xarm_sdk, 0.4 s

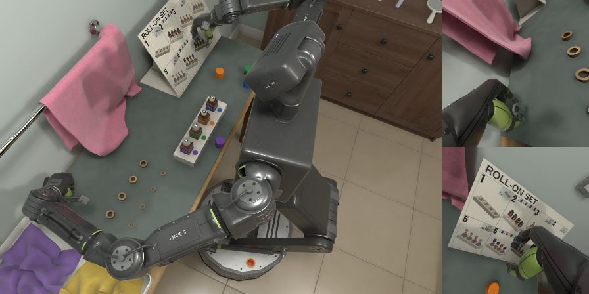R 352 -426 982, 0 1 -100, 91 -42 -1, 33, tips 15 23 124, 23 71 125, 6 71 125, -10 41 66, -21 39 60. L 608 239 837, 8 3 -100, -34 94 0, 12, tips 15 -27 124, 15 -64 125, 7 -45 63, -10 -42 56, -22 -42 51. Base. Camera 95 491 1836, 7 -49 -87, -97 -25 6
right.set_servo_cartesian([352.0, -426.1, 982.4, -179.7, -0.2, 65.0])
right.set_gripper_position(291)
right.move_thumb(15.1, 22.9, 124.4)
right.move_index(23.4, 70.7, 125.1)
right.move_middle(6.3, 70.8, 125.0)
right.move_ring(-9.7, 40.6, 65.7)
right.move_little(-21.3, 39.2, 59.6)
left.set_servo_cartesian([608.2, 239.3, 836.9, -179.9, 4.9, -159.9])
left.set_gripper_position(106)
left.move_thumb(15.0, -27.2, 124.2)
left.move_index(15.5, -63.7, 125.0)
left.move_middle(6.9, -44.5, 62.9)
left.move_ring(-9.9, -42.3, 55.9)
left.move_little(-21.8, -42.2, 50.9)
base.move(0.0, 0.0, 0.0)

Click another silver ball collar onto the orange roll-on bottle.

right.set_servo_cartesian([351.8, -426.1, 982.5, -179.7, -0.2, 65.0])
right.set_gripper_position(292)
right.move_thumb(15.2, 22.7, 124.4)
right.move_index(23.6, 70.4, 125.0)
right.move_middle(6.3, 71.1, 125.8)
right.move_ring(-9.7, 40.6, 65.5)
right.move_little(-21.1, 38.6, 59.3)
left.set_servo_cartesian([562.0, 209.7, 868.6, -179.9, 4.8, -159.9])
left.set_gripper_position(0)
left.move_thumb(16.8, -43.8, 119.6)
left.move_index(17.9, -47.9, 119.7)
left.move_middle(6.9, -44.5, 62.8)
left.move_ring(-10.4, -41.9, 56.5)
left.move_little(-21.4, -42.2, 50.8)
base.move(0.1, 0.0, 0.0)
